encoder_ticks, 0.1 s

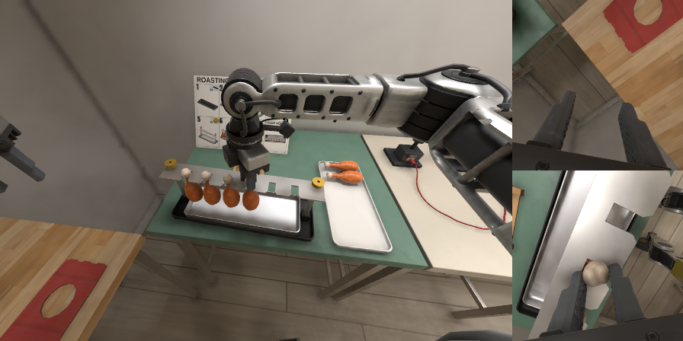R joints 91 17 -89 100 -89 91 149, 394 -4 182, 0 0 -100, -91 -41 0, 25. L joints 70 83 -53 104 -88 108 -132, 367 437 252, 0 0 -100, -46 89 0, 45. Torso joints 486. Base. Head -4 46. Camera 120 -6 500, 69 -5 -72, -7 -100 0
3085,2237,1034,3184,1040,3082,3746,25,2847,2991,1447,3232,1048,3274,551,45,486,0,0,2048,2003,2570

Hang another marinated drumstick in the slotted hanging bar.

3083,2237,1033,3185,1037,3080,3747,23,2847,2991,1447,3232,1048,3274,551,45,486,0,0,2048,2004,2569
